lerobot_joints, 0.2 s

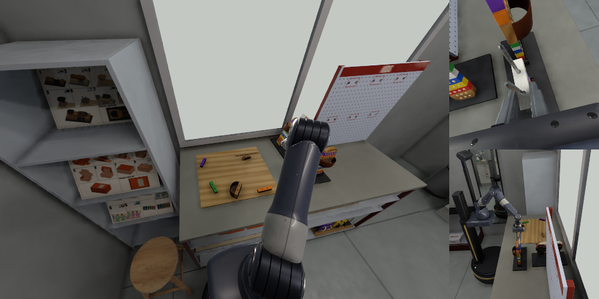R joints 34 60 68 -50 41 92, 516 -442 169, 0 -61 -79, -100 0 1, 19. Torso joints 592. Base. Head -12 43. Camera 23 135 843, 72 -15 -68, -20 -98 0
{"j1.pos": 33.8, "j2.pos": 60.0, "j3.pos": 67.5, "j4.pos": -50.5, "j5.pos": 41.3, "j6.pos": 91.7, "grip.pos": 18, "t1.pos": 591.9, "forward.pos": 0.0, "left.pos": 0.0, "turn_left.pos": 0.0, "pan.pos": -11.7, "tilt.pos": 42.9}

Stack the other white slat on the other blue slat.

{"j1.pos": 33.8, "j2.pos": 63.4, "j3.pos": 67.4, "j4.pos": -53.6, "j5.pos": 39.2, "j6.pos": 95.9, "grip.pos": 8, "t1.pos": 591.9, "forward.pos": 0.0, "left.pos": 0.0, "turn_left.pos": 0.0, "pan.pos": -11.7, "tilt.pos": 42.9}
